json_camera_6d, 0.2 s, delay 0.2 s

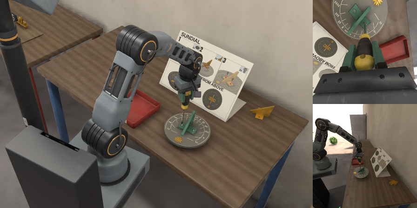R 122 -31 1411, -3 74 67, -89 29 -36, 31. Base. Camera 1982, 3 -74 -67
{"arm": {"position": [0.122, -0.031, 1.411], "rotation": [0.459, 0.608, -0.647, -0.888, 0.289, -0.358], "gripper": 0.031}, "base": [0.000, 0.000, 0.000]}

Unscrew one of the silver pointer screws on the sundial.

{"arm": {"position": [0.123, -0.026, 1.418], "rotation": [0.782, 0.436, -0.445, -0.623, 0.513, -0.591], "gripper": 0.001}, "base": [0.000, 0.000, 0.000]}
